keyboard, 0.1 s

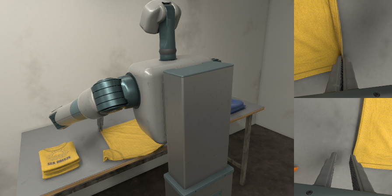R -71 614 1367, -7 100 -4, -87 -8 -48, 32. L -366 642 1211, -16 98 -8, -86 -18 -48, 2. Base. Camera 665, -3 34 94, 100 8 0

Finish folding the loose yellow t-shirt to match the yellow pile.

R> a2 r6 s8 z3 L> x2
